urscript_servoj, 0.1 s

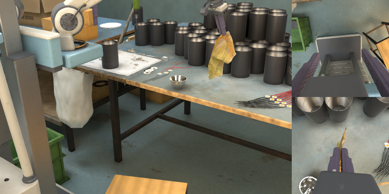R joints 34 50 63 13 46 -29, 836 -516 245, 39 -7 -92, -22 -98 -2, 2. L joints -45 5 122 0 53 44, 508 -40 302, 0 0 -100, 0 -100 0, 80. Torso joints 729. Camera -541 -1202 623, 71 58 -41, 62 -78 -3
servoj([0.5975, 0.8794, 1.0988, 0.2269, 0.8012, -0.5005]) # right
rq_move(247) # right
servoj([-0.7777, 0.0956, 2.1223, 0.0019, 0.9232, 0.7758]) # left
rq_move(0) # left
set_torso([0.729])

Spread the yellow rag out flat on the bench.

servoj([0.7260, 1.0114, 0.8871, 0.3276, 0.9219, -0.8239]) # right
rq_move(240) # right
